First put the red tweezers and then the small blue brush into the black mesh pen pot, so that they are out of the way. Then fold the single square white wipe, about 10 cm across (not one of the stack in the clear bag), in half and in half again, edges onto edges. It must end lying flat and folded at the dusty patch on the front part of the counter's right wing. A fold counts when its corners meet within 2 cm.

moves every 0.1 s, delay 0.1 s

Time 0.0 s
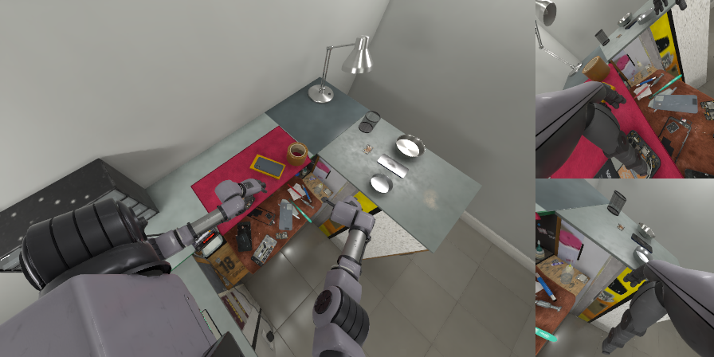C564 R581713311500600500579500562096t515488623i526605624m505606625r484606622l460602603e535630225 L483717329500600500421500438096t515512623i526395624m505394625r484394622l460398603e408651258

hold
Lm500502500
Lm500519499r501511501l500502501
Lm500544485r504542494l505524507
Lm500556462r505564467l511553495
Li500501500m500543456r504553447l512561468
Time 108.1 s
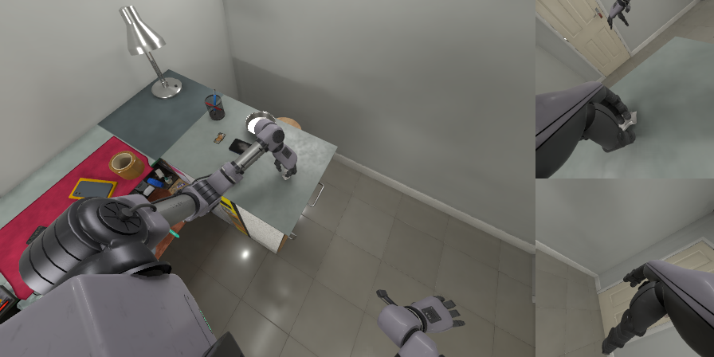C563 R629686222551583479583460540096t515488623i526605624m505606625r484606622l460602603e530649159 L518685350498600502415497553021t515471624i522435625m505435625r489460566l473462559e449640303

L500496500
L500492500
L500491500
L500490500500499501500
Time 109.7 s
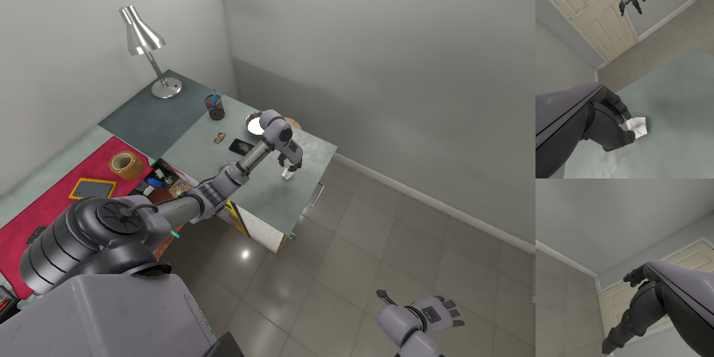C563 R629686222551584479583460540096t515488623i526605624m505606625r484606622l460602603e530649159 L520672349487599506409486540020t515468624i522434625m505432625r489460566l473462559e454640301

Lm500481503
Lm500481501
Lm500481500
Lm500481498
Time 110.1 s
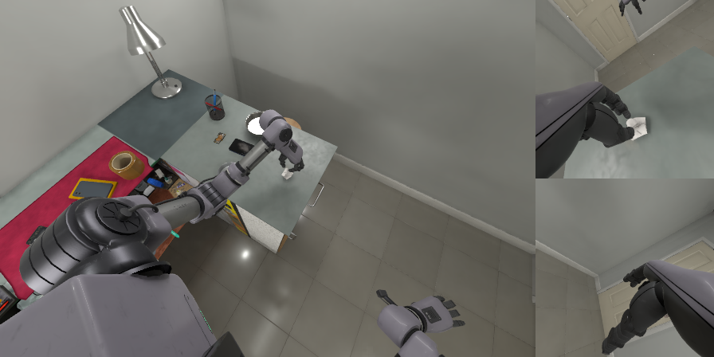C563 R629686222551583479583460540096t515488623i526605624m505606625r484606622l460602603e530649159 L520672349487599506409486540029t516464624i522433625m505409628r489460566l473462559e454640301

Lm500481497
Lm500486496
hold
hold
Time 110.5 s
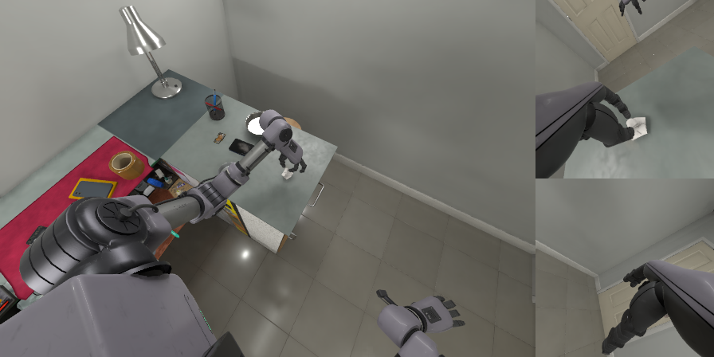C563 R629686222551583479583460540096t515488623i526605624m505606625r484606622l460602603e530649159 L520672349487599506409486540039t516464624i522433625m505387625r489460566l473462559e454640301

L501502499502491498500
L502504497504482497500
L502506494505474496500
L503506494507469494500
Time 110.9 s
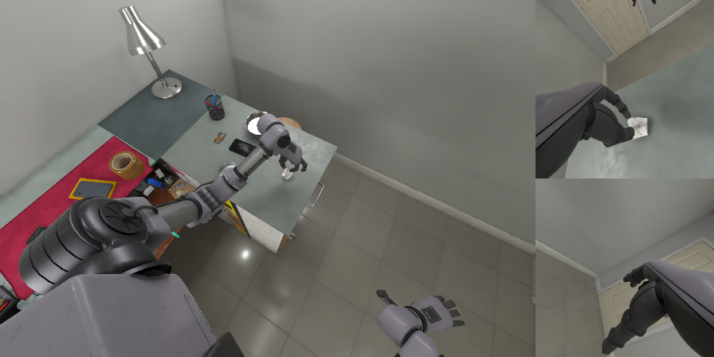C563 R629686222551584479583460540096t515488623i526605624m505606625r484606622l460602603e530649159 L520673348488599507404487523040t516464624i522433625m505386624r489460566l473462559e451642298

L504506494508466494500
L504507493508465494500
L504507494508466494500
L504507494508466494500
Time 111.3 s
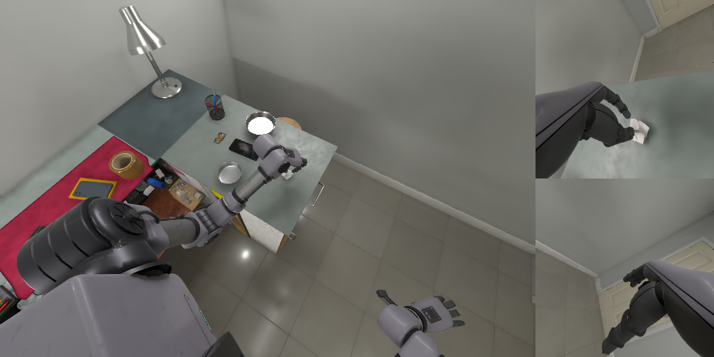C563 R629686222551584478583460540096t515488623i526605624m505606625r484606622l460602603e530649159 L522675346493599513404496473040t516464624i522433625m505386624r489460566l473462559e450649282

L504506494508467494500
L504506494507469495500
L503506495506475496500
L503504497505482497500
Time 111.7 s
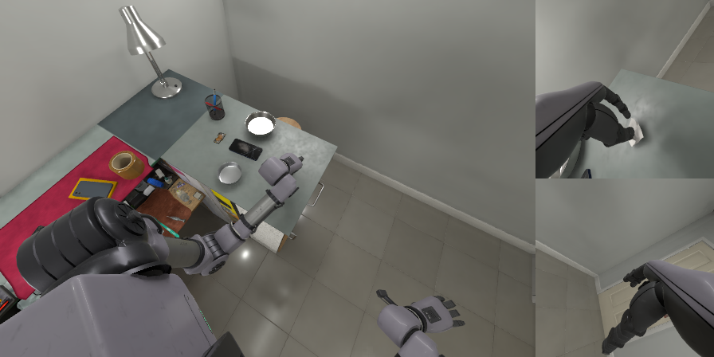C563 R629686222551583478583460540096t515488623i526605624m505606625r484606622l460602603e530649159 L524678344494598519426508433040t516464624i522433625m505386624r489460566l473462559e456651263

L502503498503489499500
L501501499
hold
hold
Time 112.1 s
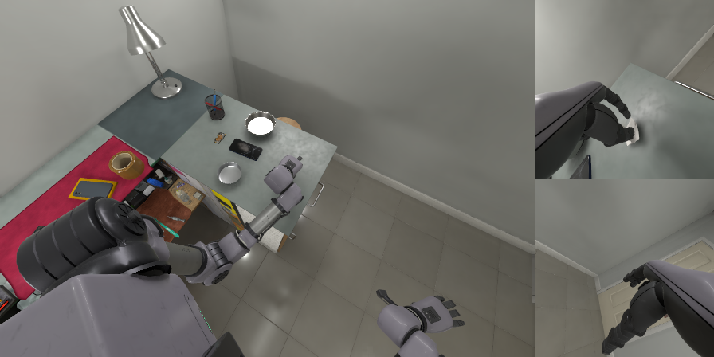C563 R629686222551583478583460540096t515488623i526605624m505606625r484606622l460602603e530649159 L524679344493597521436512424040t516464624i522433625m505386624r489460566l473462559e459650256

Lt500498500i500504500
hold
hold
hold
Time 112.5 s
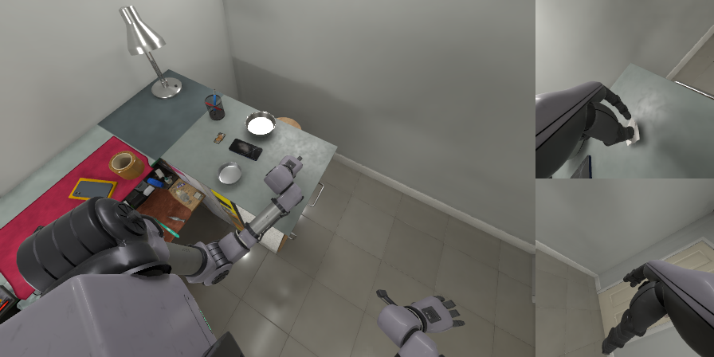C563 R629686222551583479583460540096t515488623i526605624m505606625r484606622l460602603e530649159 L524679344493597521436512424037t516462624i522436625m505386624r489460566l473462559e460650256

hold
hold
hold
hold
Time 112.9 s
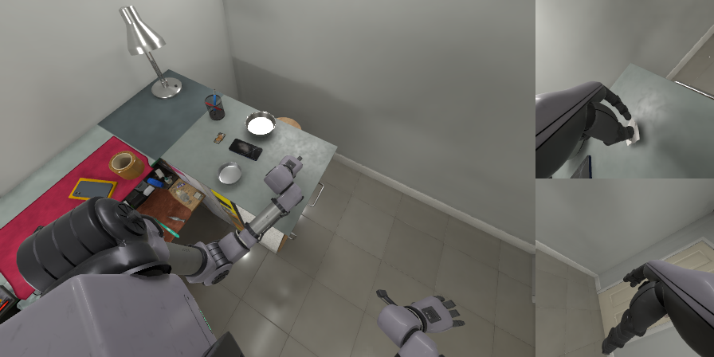C563 R629686222551583479583460540096t515488623i526605624m505606625r484606622l460602603e530649159 L524679344493597521436512424036t516462624i522437625m505386624r489460566l473462559e460650256

hold
L497506500502500498500
L494512501504500496500
L493514501504499497500
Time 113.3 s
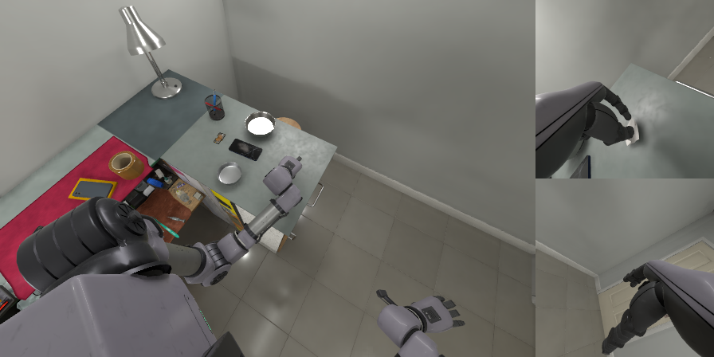C563 R629686222551583479583460540096t515488623i526605624m505606625r484606622l460602603e530649159 L524680344495597523436514424036t516462624i522437625m505385624r489460566l473462559e458650256

L496512501
L499510501
L499509501
L498506501
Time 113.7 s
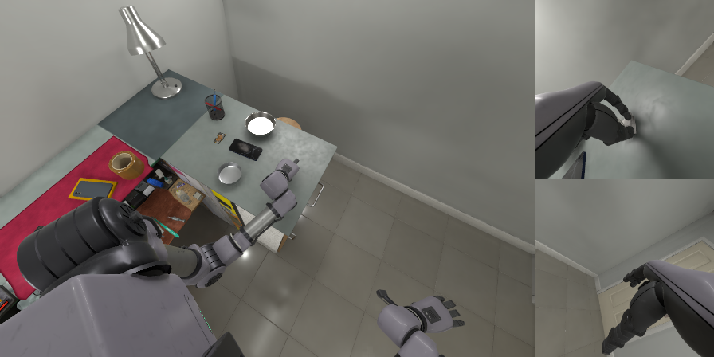C563 R629686222551583479583460540096t515488623i526605624m505606625r484606622l460602603e530649159 L522685344496597526437518424036t516462624i522437625m505385624r489460566l473462559e455651255

hold
hold
Lt501499499
Lt501497498
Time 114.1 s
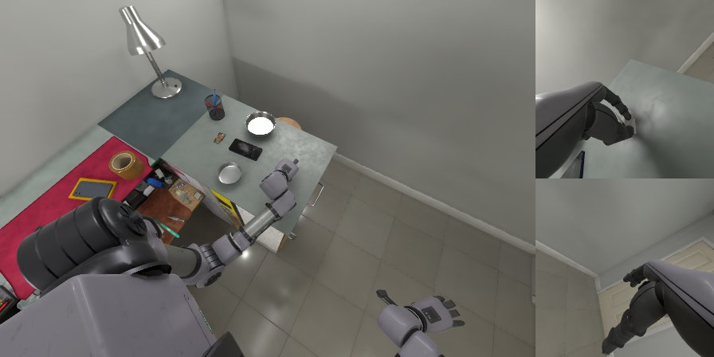C563 R629686222551583479583460540096t515488623i526605624m505606625r484606622l460602603e530649159 L522686345496597526437518424035t516461624i522437625m505385624r489460566l473462559e454651255

L501501500496499503500t501496497
L502501501493498505500t501495497
L502500502494499504500t501499499
Lt500504502
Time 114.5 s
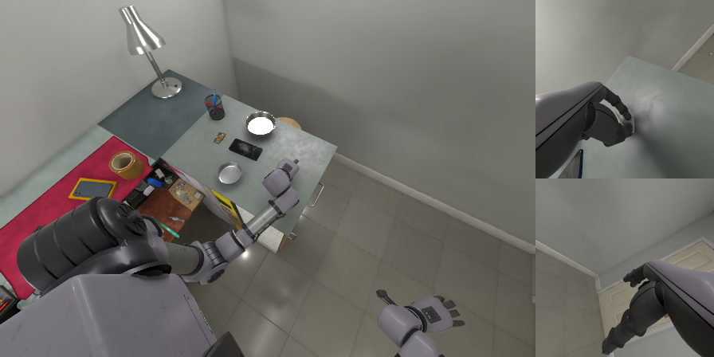C563 R629686222551583479583460540096t515488623i526605624m505606625r484606622l460602603e530649159 L522686345491598520438510422031t517456621i522437625m505385624r489460566l473462559e456651257

Lt499506503
Lt499505503
Lt499503502
hold
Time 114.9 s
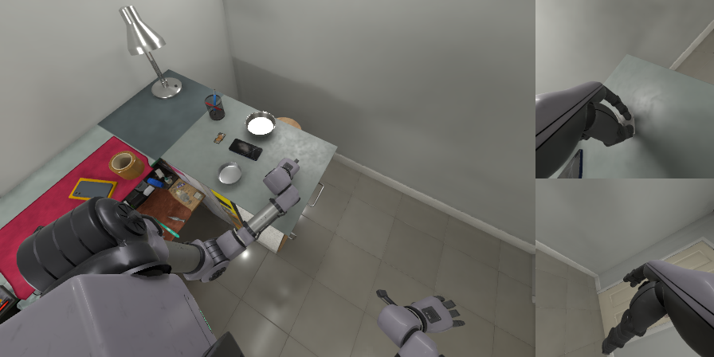C563 R629686222551583479583460540096t515488623i526605624m505606625r484606622l460602603e530649159 L522686345491598518438509422035t517461623i522437625m505385624r489460566l473462559e457651258

L499502499501500499500t500501501
L499503499503500498500t500499500
Lt501498499
Lt501497498
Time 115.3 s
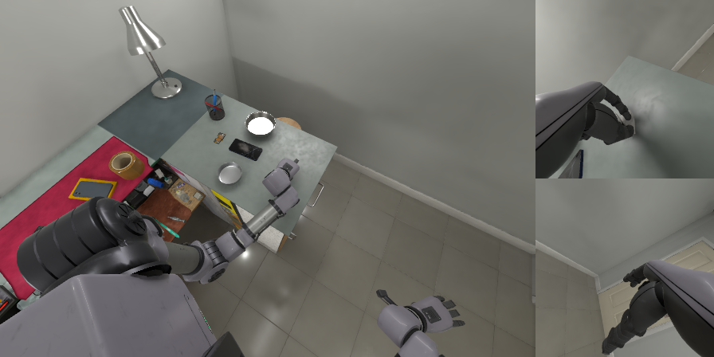C563 R629686222551583479583460540096t515488623i526605624m505606625r484606622l460602603e530649159 L522686345493598521438512423034t516460624i522437625m505385624r489460566l473462559e456651257

hold
Lt501499497
hold
Lt500502500
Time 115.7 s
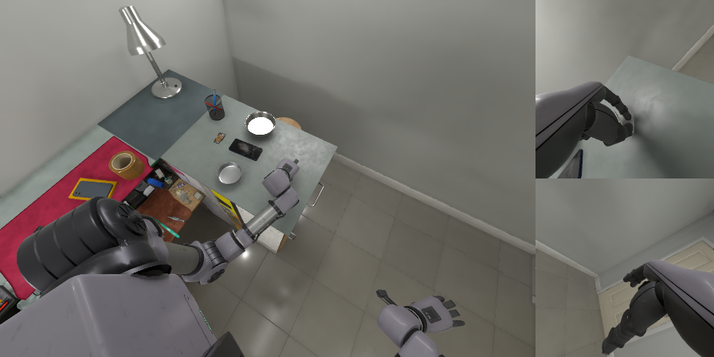C563 R629686222551583479583460540096t515488623i526605624m505606625r484606622l460602603e530649159 L522686345493597521438512423031t517457621i522437625m505385624r489460566l473462559e456651257

Lt499504503
L500496499t499504504i500499501
L500491499t499504503
L500489500498497499500t499503502
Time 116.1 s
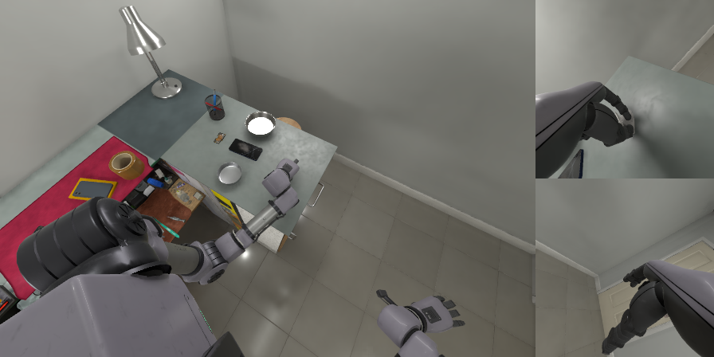C563 R629686222551583479583460540096t515488623i526605624m505606625r484606622l460602603e530649159 L522686344493597521438512423035t517461624i522436626m505385624r489460566l473462559e456651257

L499489501496493498500t500501501i500501500
L498490500492488497500
L498489500490484497500
L498490500491484497500
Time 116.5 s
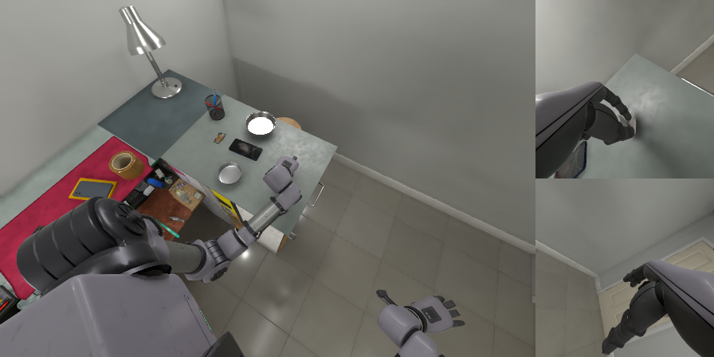C563 R629686222551583479583460540096t515488623i526605624m505606625r484606622l460602603e530649159 L521681344494599512448507415037t516463625i522437626m505385624r489460566l473462559e458651258

L501502500502504501500
hold
hold
hold
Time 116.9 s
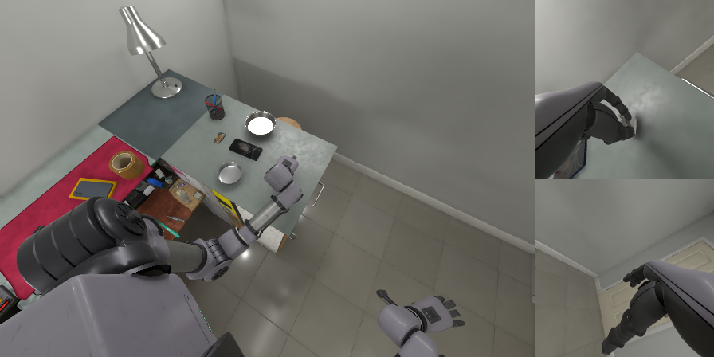C563 R629686221551584478583460540096t515488623i526605624m505606625r484606622l460602603e531649159 L521681344493599512448507415037t516463625i522437626m505385624r489460566l473462559e459650259

hold
Lt499507499i501495499m500511501
Lt497518499m500519503
Lt495530501m500519503
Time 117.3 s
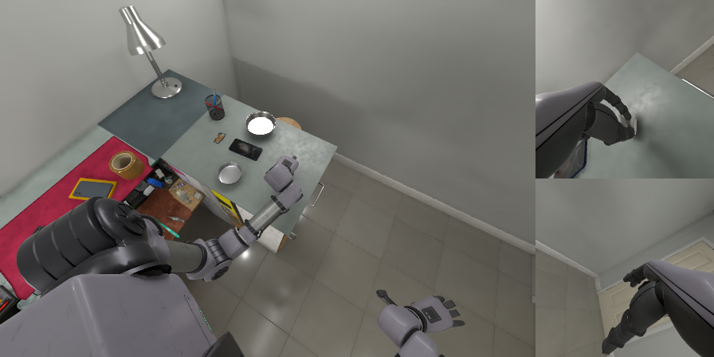C563 R629686222551583479583460540096t515488623i526605624m505606625r484606622l460602603e530649159 L521681344493599512448507415038t516465625i522435625m505391624r489460566l473462559e459650259

Lt494540499i500498500m500514502
Lt495535497m500512503
Lt496531492m500512502
Lt497522492m500512502
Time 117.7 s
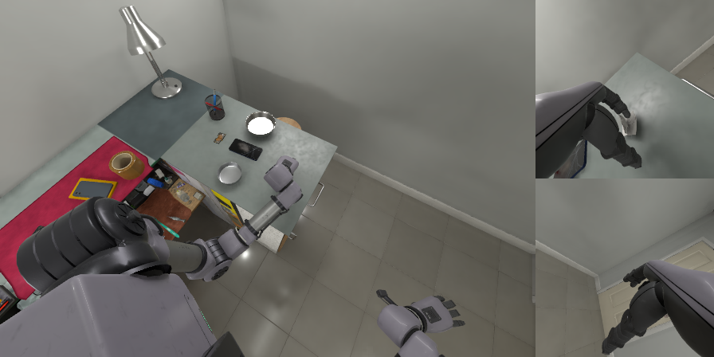C563 R629686222551583479583460540096t515488623i526605624m505606625r484606622l460602603e530649159 L521681344493599512448507415071t509507624i522432625m505411628r489460566l473462559e459650259

Lm500514500
Lt499507497m500514500
Lm500514499
Lm500514498
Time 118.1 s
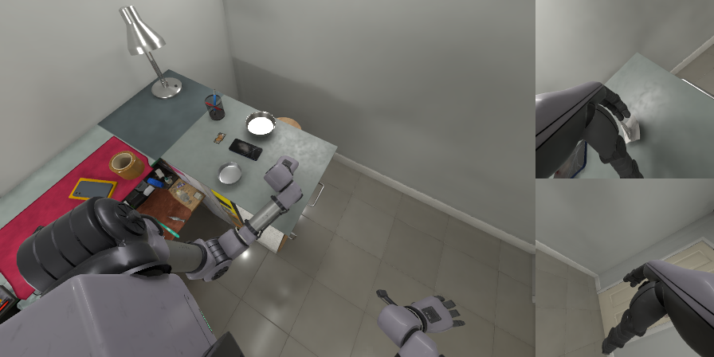C563 R629686222551583479583460540096t515488623i526605624m505606625r484606622l460602603e530649159 L521681344493599512448507415078t507523618i522432625m505427629r489460566l473462559e459650259

Lm500514497
Lm500512497
hold
hold
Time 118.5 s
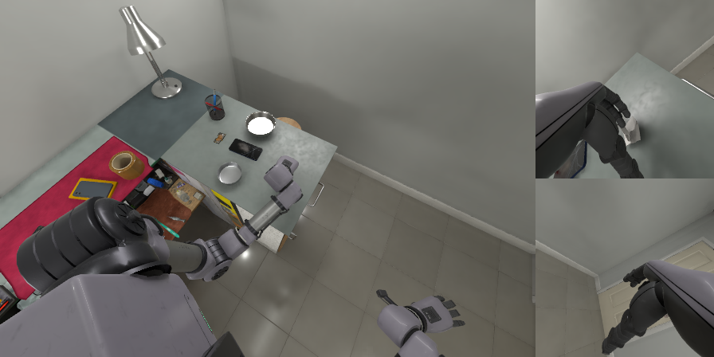C563 R629686222551583479583460540096t515488623i526605624m505606625r484606622l460602603e530649159 L521681344493599512448507415071t507523618i522432625m505444626r489460566l473462559e459650259

hold
L501498498500499499500
L503496495499497499500
L502497493496494498500
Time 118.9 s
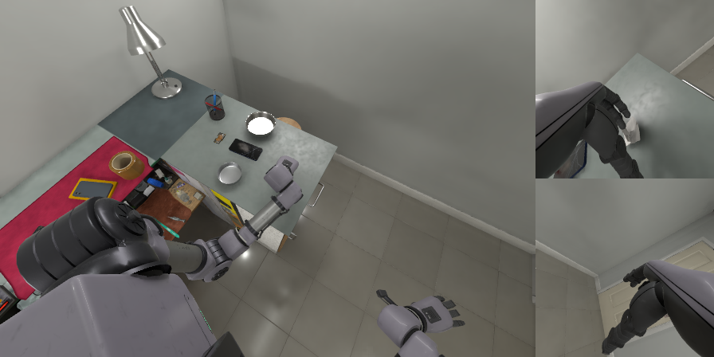C563 R629686222551584479583460540096t515488623i526605624m505606625r484606622l460602603e530649159 L522681343494599512449507414070t507524617i522432625m505445625r489460566l473462559e459650258

L500499492494491497500
L498500493494490497500
L498501493495491498500
L499501496497495499500
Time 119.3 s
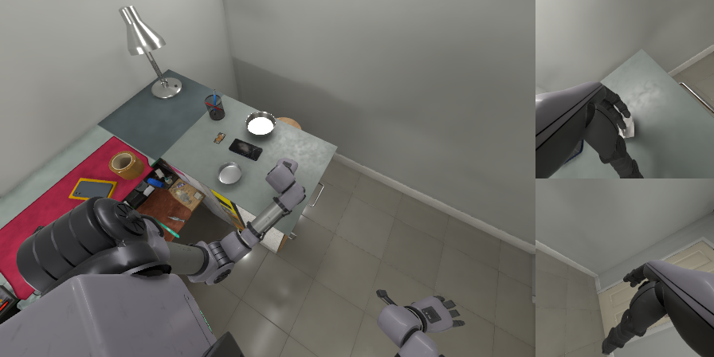C563 R629686222551583479583460540096t515488623i526605624m505606625r484606622l460602603e530649159 L522680340497600503461502408071t507524617i522432625m505445625r489460566l473462559e461650257

L500500499
hold
hold
L498505501498500497500
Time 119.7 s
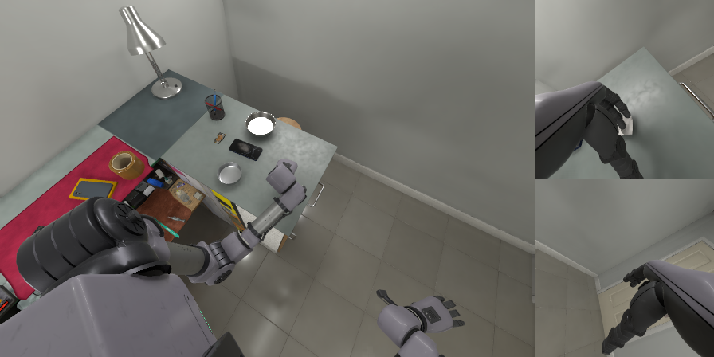C563 R629686222551583479583460540096t515488623i526605624m505606625r484606622l460602603e530649159 L522680339498600502463500407071t507524617i522432625m505445625r489460566l473462559e462650256

L496510503497500495500
L495511503498500496500
L497510502499500497500
L499509500
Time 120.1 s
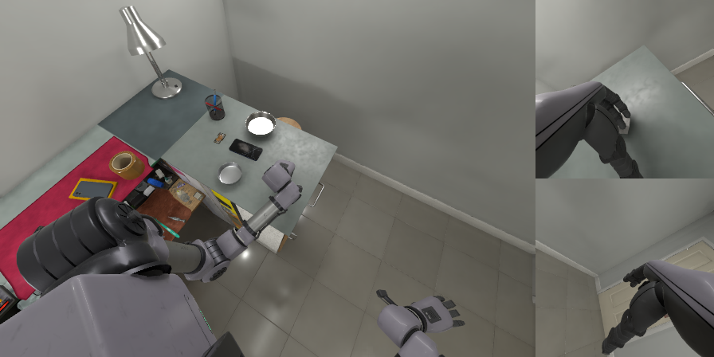C563 R629686222551584479583460540096t515488623i526605624m505606625r484606622l460602603e531649159 L520684340503600499463500407071t507524617i522432625m505445625r489460566l473462559e458651258

L500508501
L499505501
hold
hold
